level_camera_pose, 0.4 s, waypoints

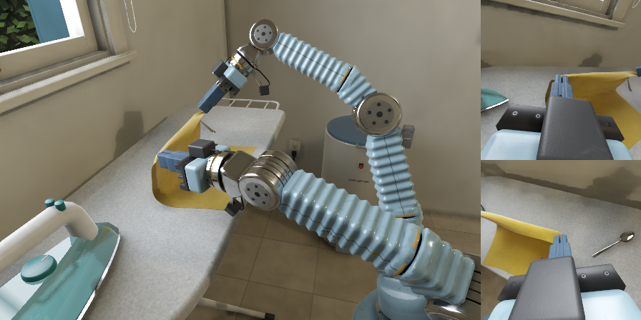R -103 286 799, -71 69 -17, -24 0 97, 1. L -153 298 547, -83 11 54, 55 2 84, 2. Camera 1279, -2 49 87, 100 4 0
R474571450429569483476500597001 L462575387417511554555502584002

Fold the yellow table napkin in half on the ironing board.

R488582447441577477462499592000 L473582384430540559565502576000
